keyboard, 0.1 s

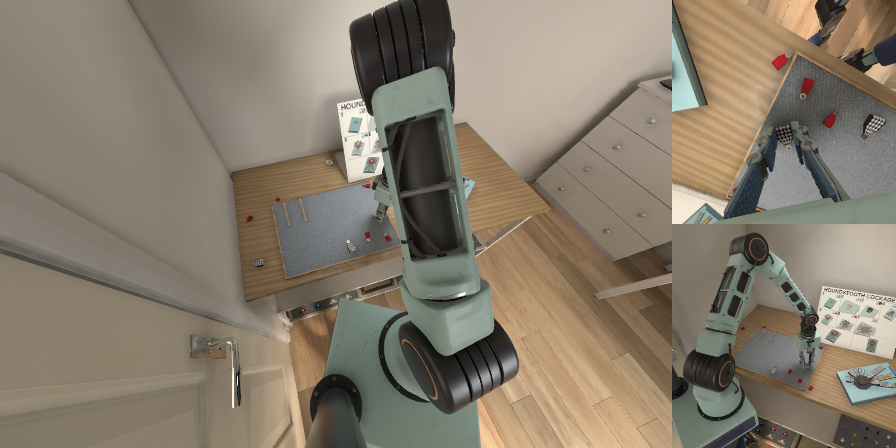R 164 682 451, 0 100 0, -51 0 -86, 25. Base. Camera 730, 0 86 52, 100 0 0

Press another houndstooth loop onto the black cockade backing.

> r1 s1 x25
